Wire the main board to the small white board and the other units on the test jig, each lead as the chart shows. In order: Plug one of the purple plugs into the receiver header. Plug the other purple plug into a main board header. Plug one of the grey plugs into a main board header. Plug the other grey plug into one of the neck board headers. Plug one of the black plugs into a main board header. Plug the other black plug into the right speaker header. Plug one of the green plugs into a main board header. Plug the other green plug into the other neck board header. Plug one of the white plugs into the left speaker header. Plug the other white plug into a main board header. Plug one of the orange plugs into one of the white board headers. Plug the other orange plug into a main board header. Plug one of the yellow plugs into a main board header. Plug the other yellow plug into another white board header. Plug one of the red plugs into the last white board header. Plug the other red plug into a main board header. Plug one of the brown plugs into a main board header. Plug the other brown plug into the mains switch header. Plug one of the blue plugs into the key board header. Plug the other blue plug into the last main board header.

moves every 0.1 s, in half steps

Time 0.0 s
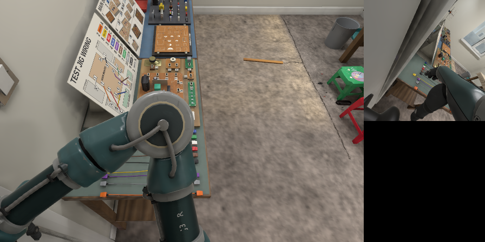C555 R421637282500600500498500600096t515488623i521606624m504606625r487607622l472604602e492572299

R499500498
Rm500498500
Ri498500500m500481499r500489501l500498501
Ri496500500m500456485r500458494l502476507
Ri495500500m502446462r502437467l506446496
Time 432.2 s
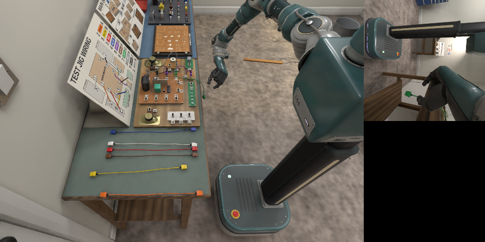C555 R544707453444566449561491421016t515525624i515569626m506543575r490540566l479539559e584605470

R499510498
R500510496500498500500
R500508496501498502500
R500508496503498501500
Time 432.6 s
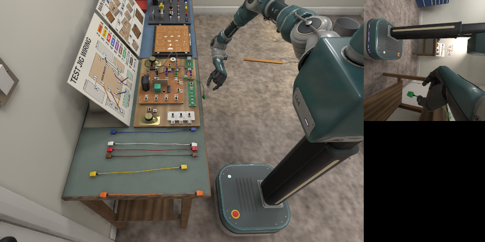C555 R543710452445566448562491422016t515525624i515569626m506543575r490540566l479539559e581607470

R500508496502498499500
R497510495
R497510495500498500500
R497508495
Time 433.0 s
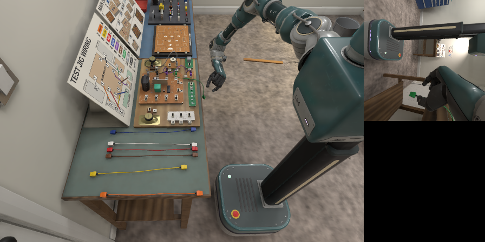C555 R543712452446566448563491423016t515525624i515569626m506543575r490540566l479539559e579609469

R496506493
R495506491e498512497
R495506491
R496506493
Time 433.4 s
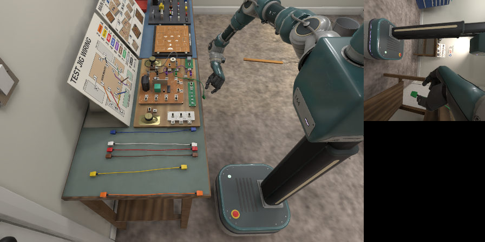C555 R541714450446566448563491423016t515525624i515569626m506543575r490540566l479539559e579610468

R494506494
R494506494
R495504491
R495504491
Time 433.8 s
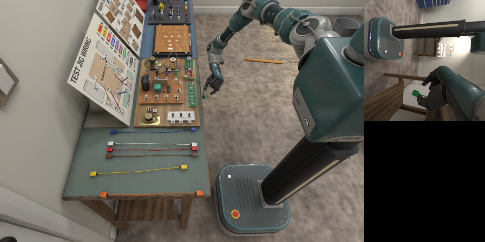C555 R540715449446566448563491423016t515525624i515569626m506543575r490540566l479539559e577612468

R495504491
R494506494
R494506494
R495506491
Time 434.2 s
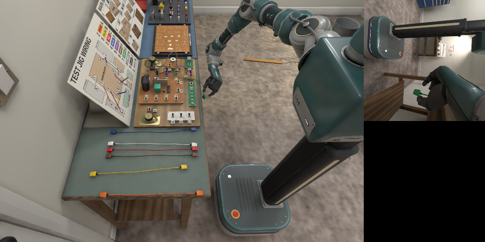C555 R538717448446566448563491423016t515525624i515569626m506543575r490540566l479539559e576613467

R495504491
R494504494
R495504496
R500502496
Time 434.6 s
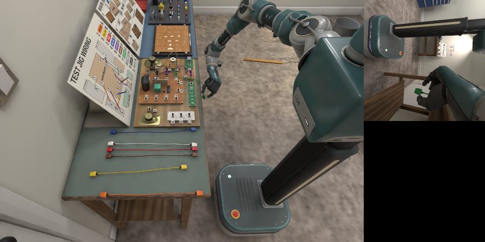C555 R537718447446566448563491423016t515525624i515569626m506543575r490540566l479539559e575614467

hold
hold
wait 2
R501500497
R497502495
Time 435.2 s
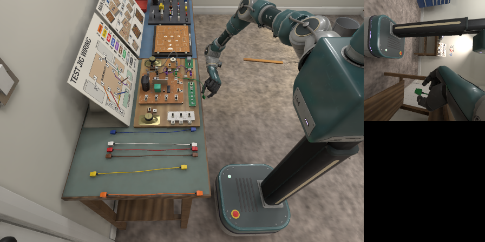C555 R537719447446566448563491423016t515525624i515569626m506543575r490540566l479539559e575615466

R493504492t500501500
R493504492
R496504493i500499500
R496504493
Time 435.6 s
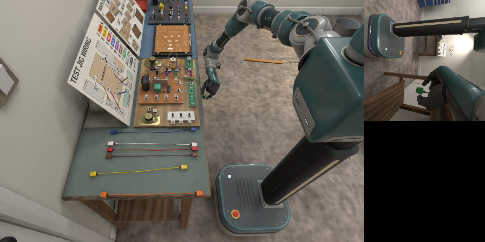C555 R535720446446566448563491423015t515526624i515568626m506543575r490540566l479539559e573616466

R493506492t500501500
R493506492
R496504493
hold
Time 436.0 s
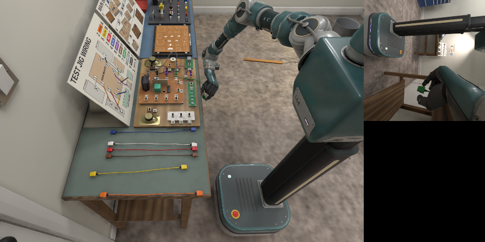C555 R534721445446566448563491423014t515526624i515568626m506543575r490540566l479539559e572617465

hold
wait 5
Rt500503500i500494500
Rt500504500
Rt500504500i500493499
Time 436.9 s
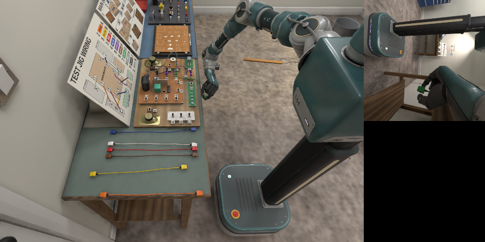C555 R534721445446566448563491423009t515529624i515563626m506543575r490540566l479539559e572617465

Rt500504500i501493499
Rt500503500
Rt500499500i500499500
Rt500504499i500497499m500500499
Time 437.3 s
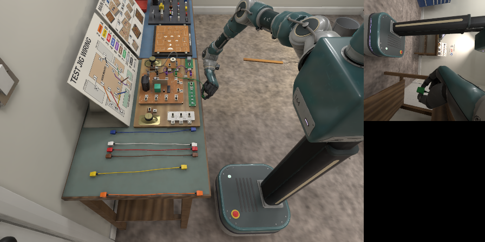C555 R534721445446566448563491423006t515530624i516559625m506543575r490540566l479539559e572617465

Rt501509497i501493497m500500497r500500497l500500497
Rt501510497i501492497
Rt500510497i501492497m500500497r500500497
Rm500500497r500500497l501501498
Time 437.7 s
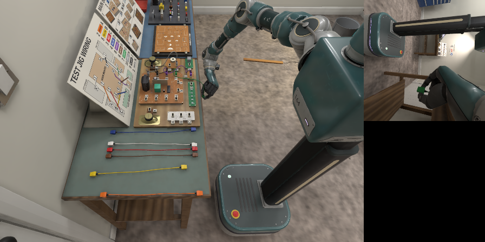C555 R534721445446566448563491423004t515532624i516559625m506543571r490540563l479539557e572617465

Rm500500497l501501498
Rt501509498m500500497r500500497l501501498
Rt502512497i502488496m500500497r500501497l500500498
Rt502516495i503485494m500500497l500500498
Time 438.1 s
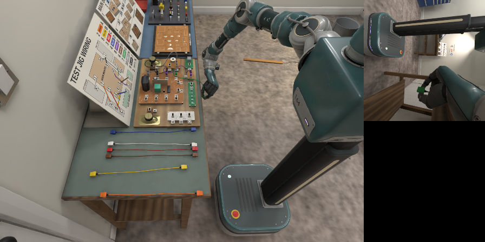C555 R534721445446566448563491423004t515532624i516558625m506544567r490541559l479540554e572617465

Rm500500497r500501497l500500498
Rm500500497l500501498
Rr500501498
Rm500501498l500501499
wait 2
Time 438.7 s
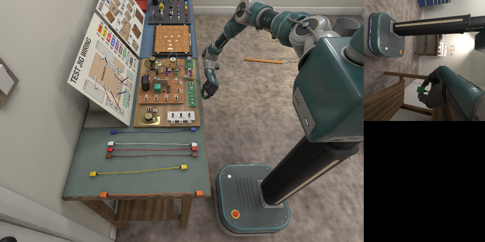C555 R534721445446566448563491423004t515533624i517558625m507545563r490542556l478542551e572617465

R503494498
R506488499
R510480501501502502500
R511472503501504502500
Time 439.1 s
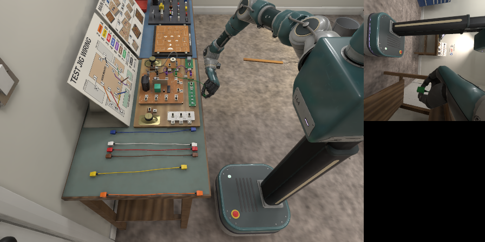C555 R535718445445566449563492422004t515533624i517558625m507545563r490542556l478542551e574615466

R513466502501508502500
R513460502498510501500
R512452500498512501500
R509446499499516503500
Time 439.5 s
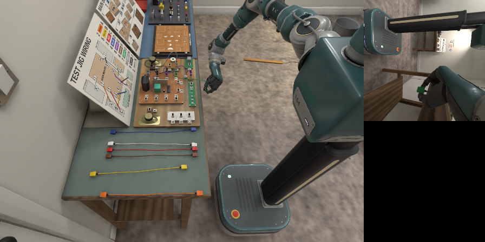C555 R537709446440565453556492417004t515533624i517558625m507545563r490542556l478542551e582607470

R509442499500520504500t503516495r500501499
R511442498499522505500
R506442499499522505500
R501442497498522504500
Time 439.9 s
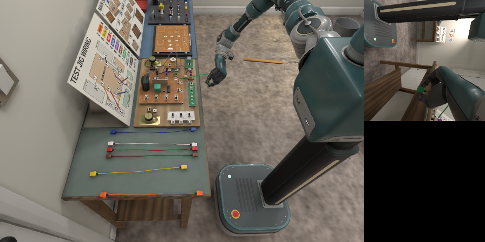C555 R538697446431563464542493409004t516533624i517558625m507545563r490543556l478542551e595596472

R497440495498522504500
R495440496499522505500
R495442499500522504500e556470493
R493446500499520503500
